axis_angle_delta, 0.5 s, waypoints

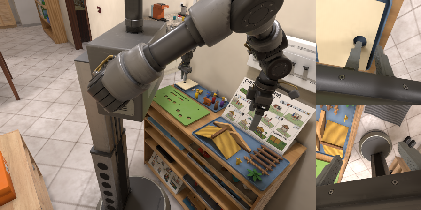R 517 -59 410, 0 0 -100, -11 -99 0, 110. L 187 808 56, 0 0 -100, -79 62 0, 27. Base. Camera 295 -686 862, -17 79 -59, 97 24 4

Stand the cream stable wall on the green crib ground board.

right position: 0.0 0.0 0.0
left position: -0.1 0.0 -2.0; rotation: 0.27 0.11 -0.96 0.3
base: 0.0 0.0 0.0
